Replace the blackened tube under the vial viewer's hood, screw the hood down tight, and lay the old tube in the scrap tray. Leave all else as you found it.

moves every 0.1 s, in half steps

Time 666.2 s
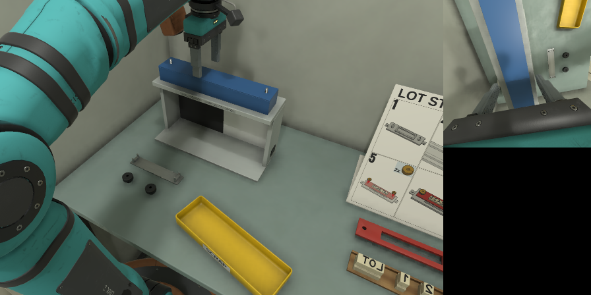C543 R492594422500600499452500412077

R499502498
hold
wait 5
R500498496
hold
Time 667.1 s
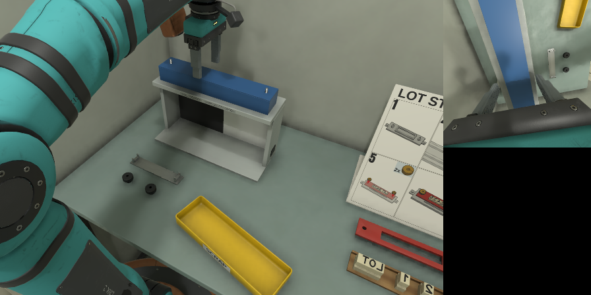C543 R492595422500600500452500412077

hold
hold
hold
R499502498
R499506498500500500497
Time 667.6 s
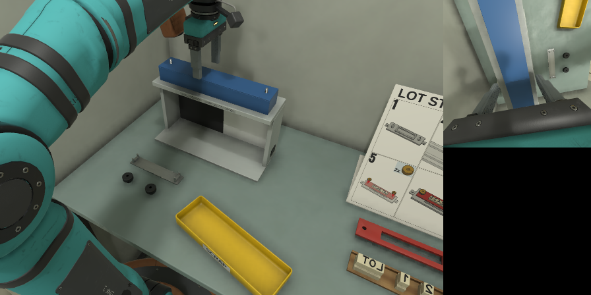C543 R492595422500600500452500412077

R499514498
R499520498502500499495
R499526498
R499530498
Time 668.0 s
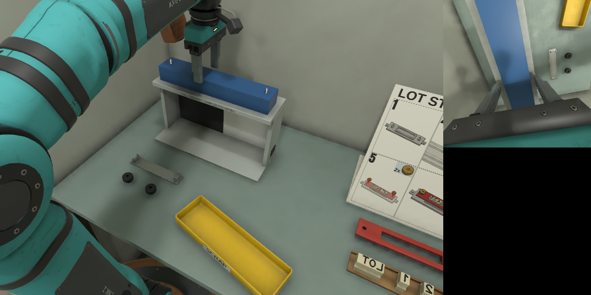C543 R492599422501600500452500412071

R499530498
R499528498
R498522496
R500516496500500500497
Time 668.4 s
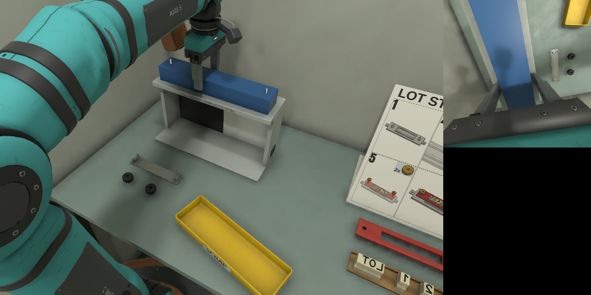C543 R492604422501600500452500412071

R501508497
hold
R499500498
hold
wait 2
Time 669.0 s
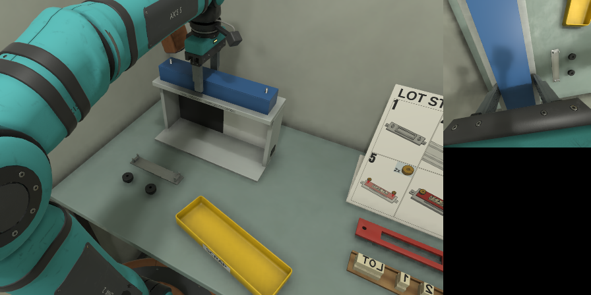C543 R492605421501600500452500412068

hold
hold
R499498498500500500460
R499498498500500500460
R499498498500500500460
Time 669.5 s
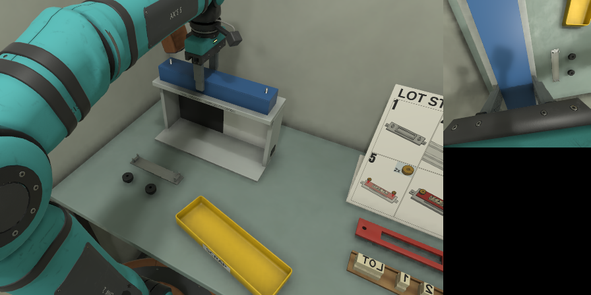C543 R492605421501600500452500412056

R499498498500500500490
R499498498500500500490
R499498498500500500490
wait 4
R499496498
R500494500
R500490500
R499486498
R499484498
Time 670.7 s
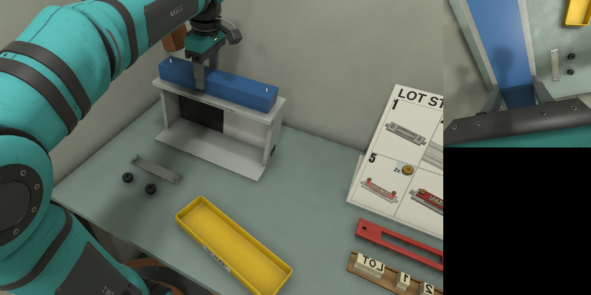C543 R492603422500600500452500412056

R499484498
R502484499
R502484499
R501486497
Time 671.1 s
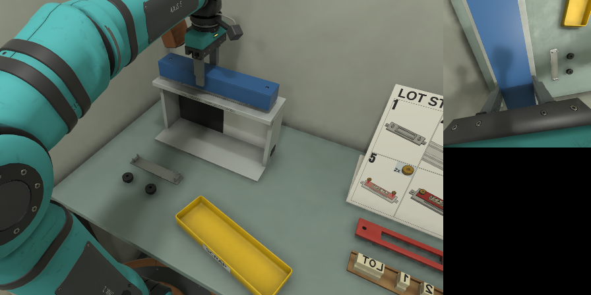C543 R492601422500600500452500412056

R499488498
R499490498
hold
hold
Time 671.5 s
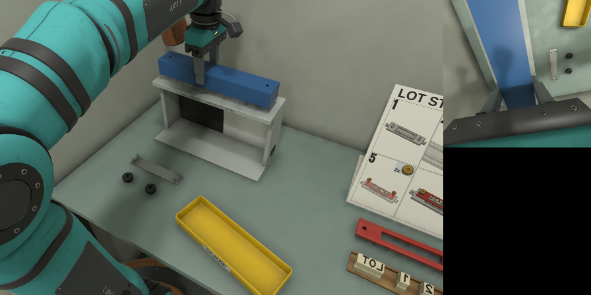C543 R492600422501600500452500412056

hold
R499488498
R499480498
R499466498
R499456498
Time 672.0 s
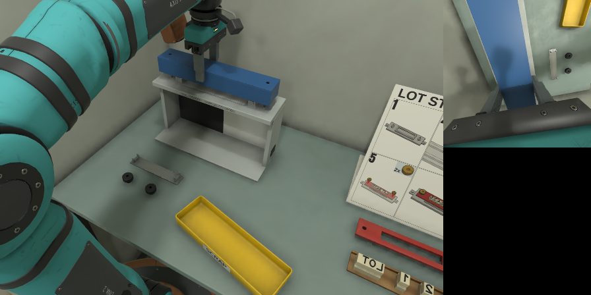C543 R492598422501600500452500412056

R498442496
R500430496
R499426487
R501432472
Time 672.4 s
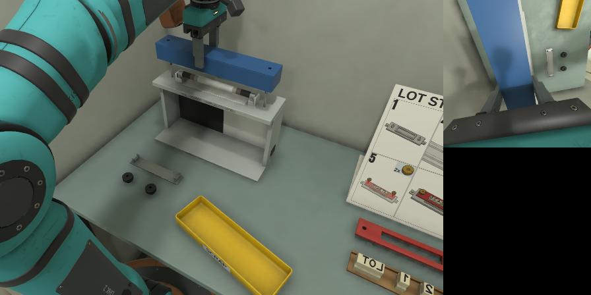C543 R492588421501600500452500412056

R502452446
R506476424
R510492406
R513500399
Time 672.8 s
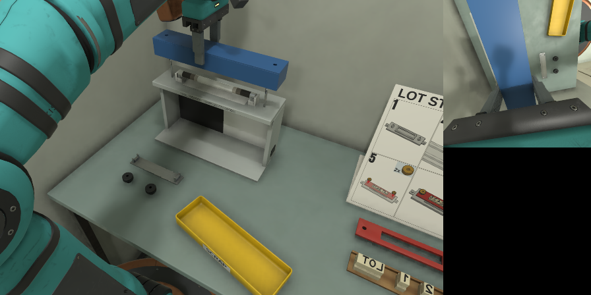C543 R493582411500600500452500412056

R512502397
R512504397
R512504398
R515504398
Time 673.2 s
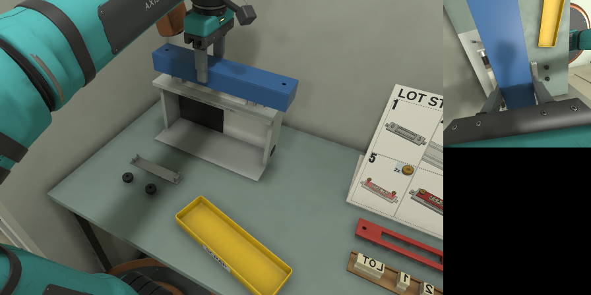C543 R496583394500600500452500412056

R522512408
R531522419
R545540437
R556552449
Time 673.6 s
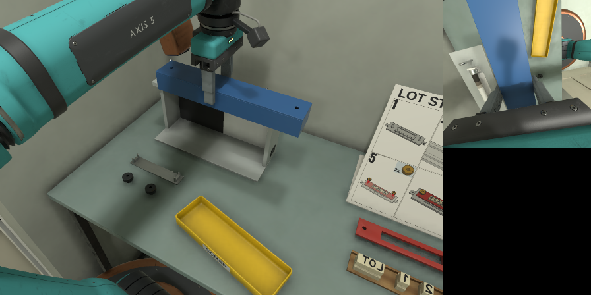C543 R500586380500600500452500412056

R566560457
R567564461
R570564462
R568566462
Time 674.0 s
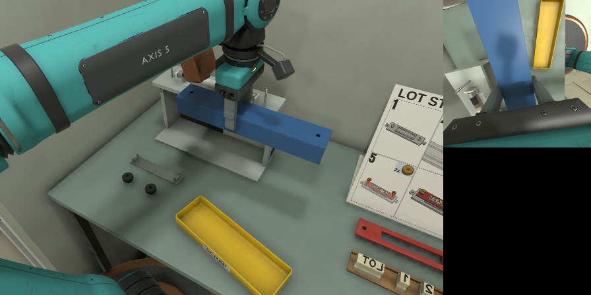C543 R511597374500600500452500412056

R560570467
R547578474
R529586482
R513594491
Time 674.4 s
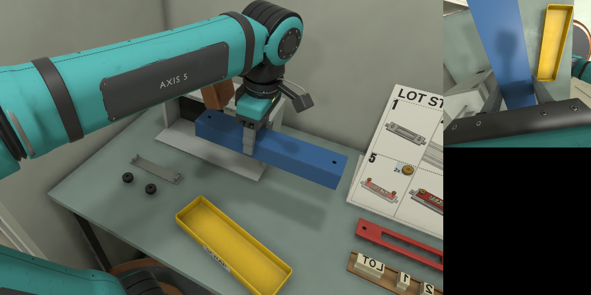C543 R519610369500600500452500412056

R504598495
R501598497
R499598498
R499596498
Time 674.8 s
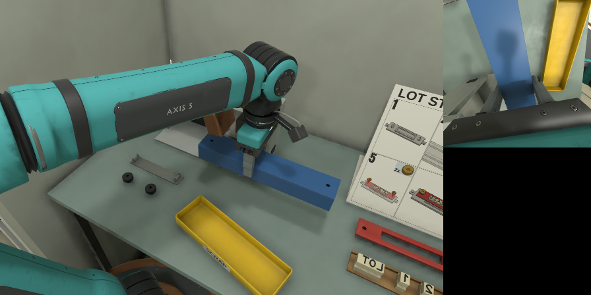C543 R520627369500600500452500412056

R499590498
R501582497
R501568497
R499556498
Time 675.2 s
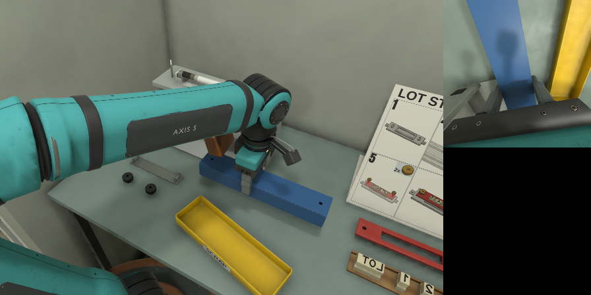C543 R520641369500600500452500412056

R499542498
R499530498
R499518498
hold
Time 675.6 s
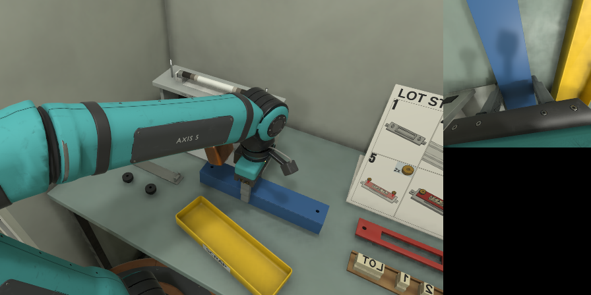C543 R520647369500600500452500412056

hold
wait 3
R499498498
R501500497
R501504497
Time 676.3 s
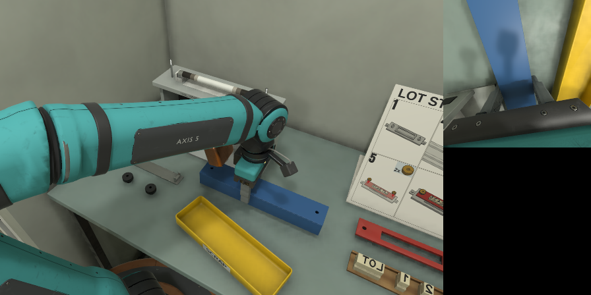C543 R520648369501600500452500412056

R501506497
R499506498
R499506498
R499506498
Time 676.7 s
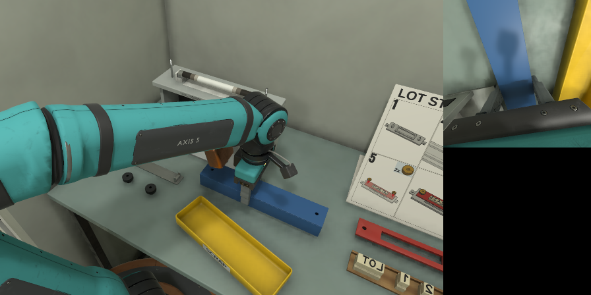C543 R520650369501600500452500412056

R499506498
R499506498
R499508498
R499508498
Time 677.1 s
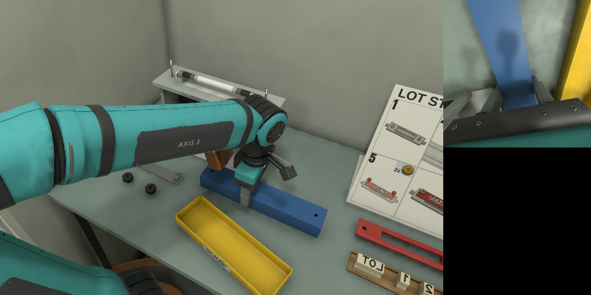C543 R520651369500600500452500412056

R499508498
R499506498
R499506498
R499506498
R499498498
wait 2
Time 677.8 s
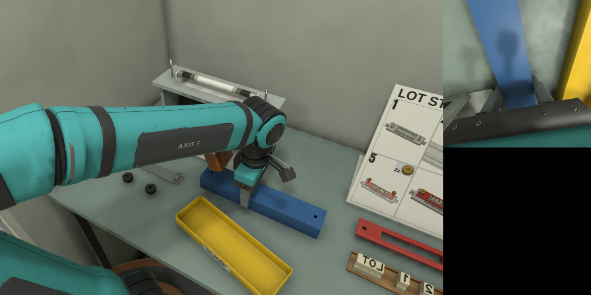C543 R520652368501600500452500412056

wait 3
R500498500500500500514
R500498500500500500512
hold
hold
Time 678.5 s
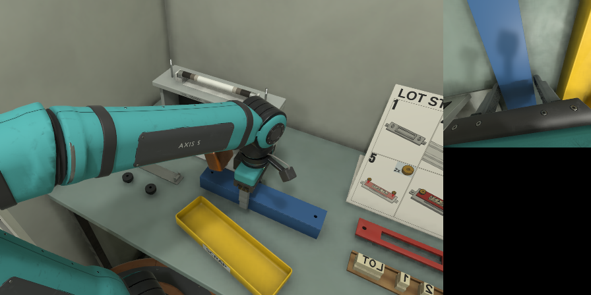C543 R520652369501600500452500412068

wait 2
R499490498
R499480498
R499464498
R499452498
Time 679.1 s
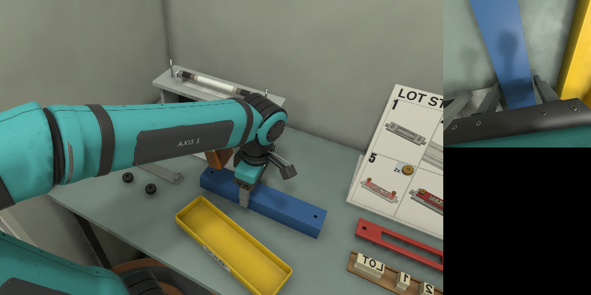C543 R520650369501600500452500412068

R499438498
R497426499
R491414505
R482406512500500500495
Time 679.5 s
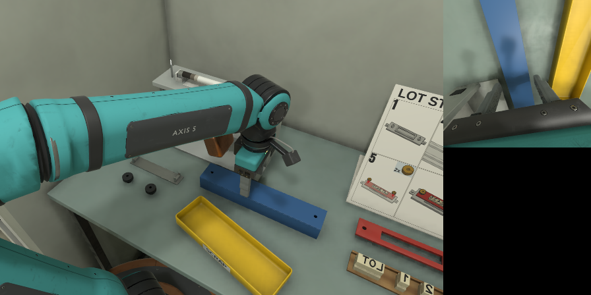C543 R520638369501600500452500412068

R470404521
R463404527500500500497
R457404530
R456404531501500502497
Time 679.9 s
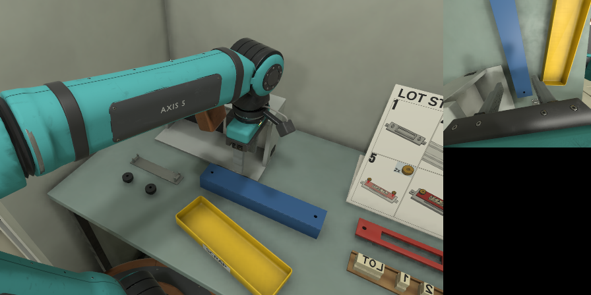C543 R514623373501600500452500412060

R453404530
R453406530501500502497
R454406532
R453406535500500500496
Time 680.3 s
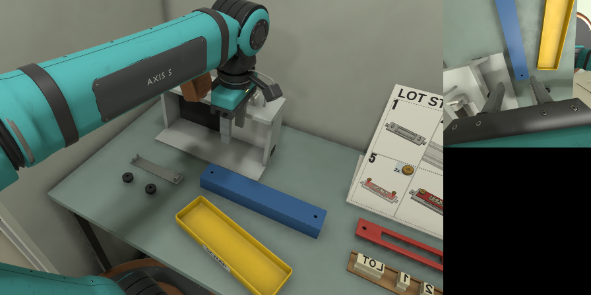C543 R507607378501600500452500412054

R455408538
R458414544
R468432559
R481452577501500502495
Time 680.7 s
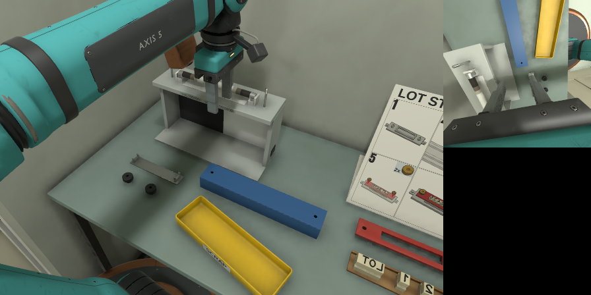C543 R500593386501600500452500412050

R489472593
R493482604501500502497
R494486606
R494488606
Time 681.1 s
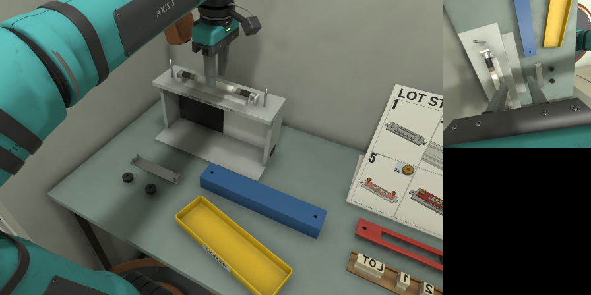C543 R498589402501600500452500413042

R495492594
R495500578
R496514555
R498524533
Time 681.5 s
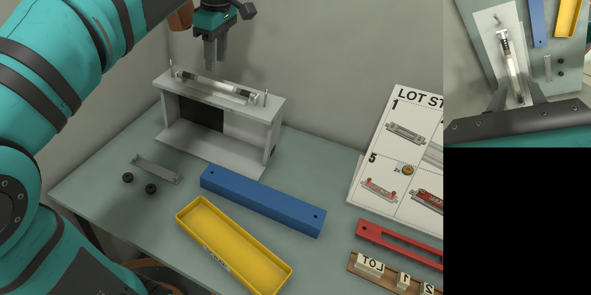C543 R498589416500600500452500413042

R497530515
R498526505
R500516500
hold
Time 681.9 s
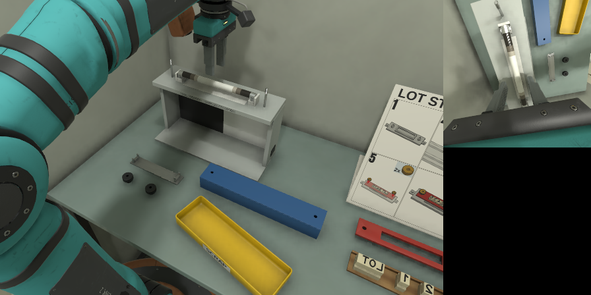C543 R498593419500600500452500412042

hold
hold
R499504498500500500497
R499510498500500500496
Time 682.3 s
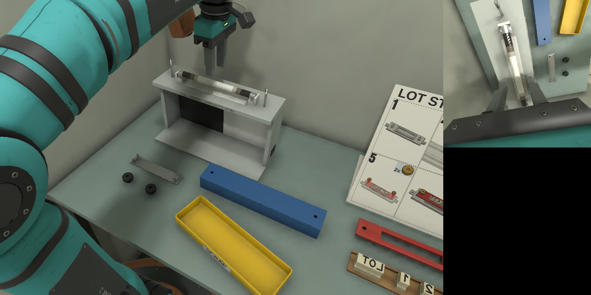C543 R498594419500600500452500412039

R499520498
R499528498
R498536496
R498542496500500500497
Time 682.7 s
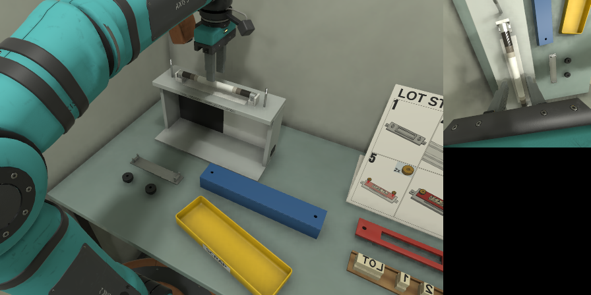C543 R498598419500600500452500412038

R498542496
R499536498
R499528498
R499520498
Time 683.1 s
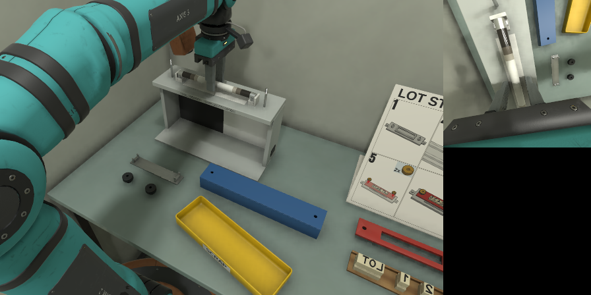C543 R498605418500600500452500412035

R499512498
hold
hold
hold
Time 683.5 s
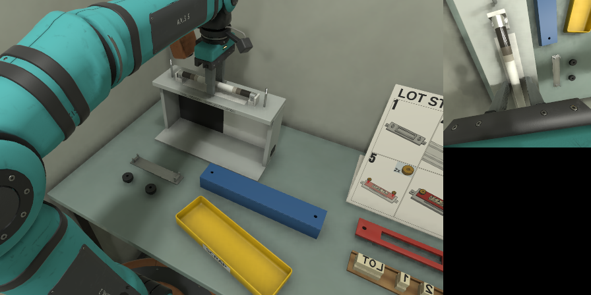C543 R498607418500600500452500412035

R499498498500500500493
hold
hold
R499498498500500500493
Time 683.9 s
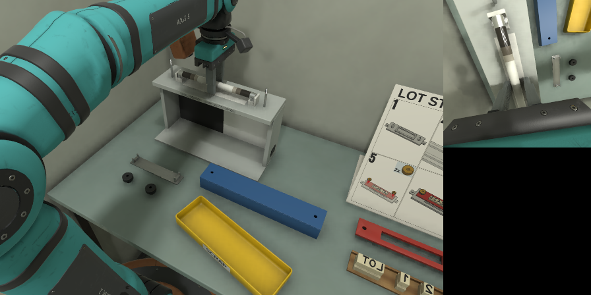C543 R498607418500600500452500412021

hold
R499498498500500500493
hold
R498498496500500500494
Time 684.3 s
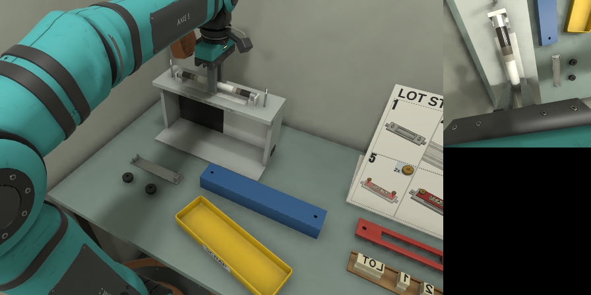C543 R498607419500600500452500412015

hold
R498498496500500500494
R498498496500500500504
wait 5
R498496496
R499494498
R499490498
R499488498
R499486498
R499490498
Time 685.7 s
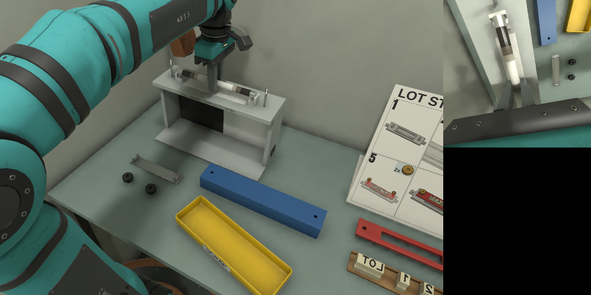C543 R498605419500600500452500412015

R501490497
R501488497
R499488498
R499488498
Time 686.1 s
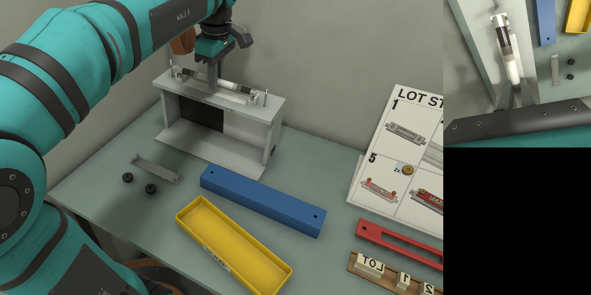C543 R498604418500600500452500412015

R499490498
R499490498
R499490498
R499488498
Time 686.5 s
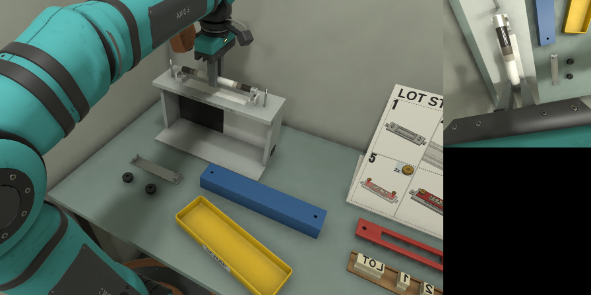C543 R498603419500600500452500412015

R501488497
R501490497
R499490498
R499490498
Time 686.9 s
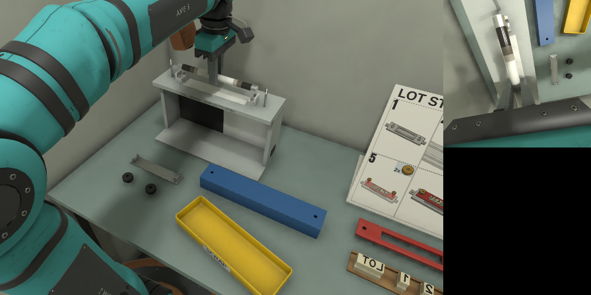C543 R498601418500600500452500412015

hold
R499494498
hold
hold
hold
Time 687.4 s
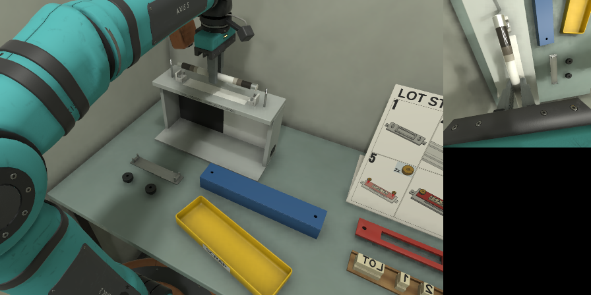C543 R498600419500600500452500412015

R499490498
R496482497
R491474491
R483472486
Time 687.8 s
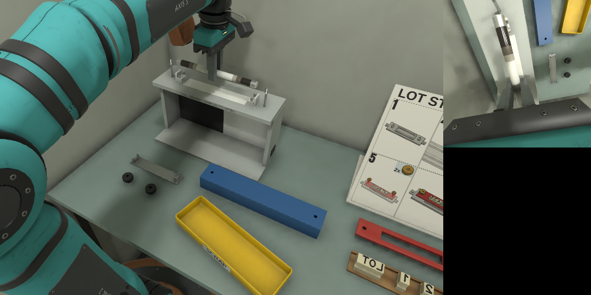C543 R497598418500600500452500412015

R468478474
R451488465
R433496453
R419500444
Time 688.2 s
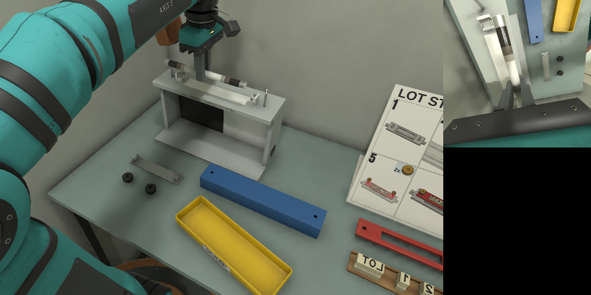C543 R489596412501600500452500412015

R412502436
R410504436
R410504436
R411506437
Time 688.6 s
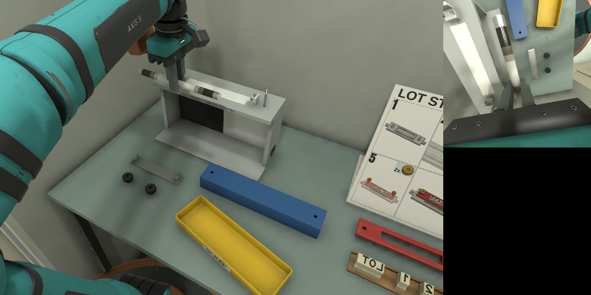C543 R474597402501600500452500412015

R417518441
R428532448
R445558462
R461580476
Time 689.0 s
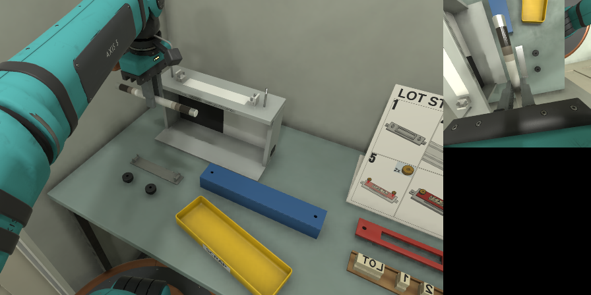C543 R463603394501600500452500412015

R473596485
R480604488
R483608489
R484608491
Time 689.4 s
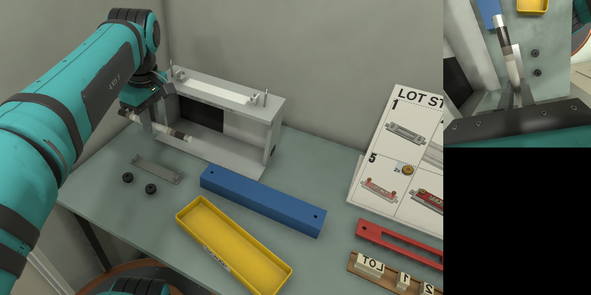C543 R459621393500600499452500413015

R486606492
R490604494
R495598496
R497588499
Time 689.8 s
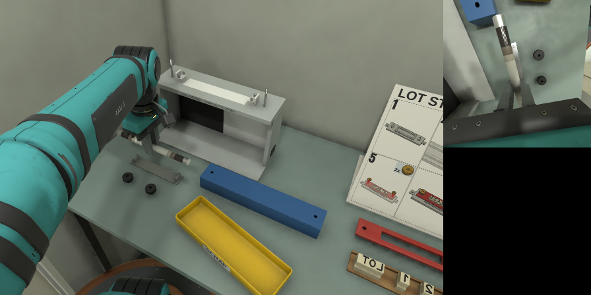C543 R458638392500600499452500413015

R499574498
R499562498
R499548498
R499536498
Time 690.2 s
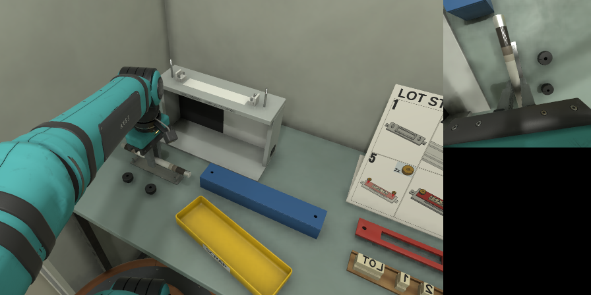C543 R458649392500600500452500412015

R499520498
hold
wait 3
R500500500
hold
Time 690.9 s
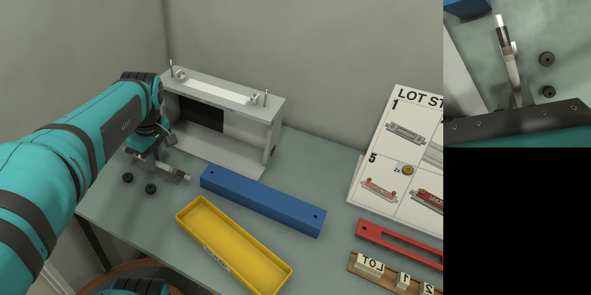C543 R458651392500600500452500412015

R500502500
R500504500
R498506501
R498506501
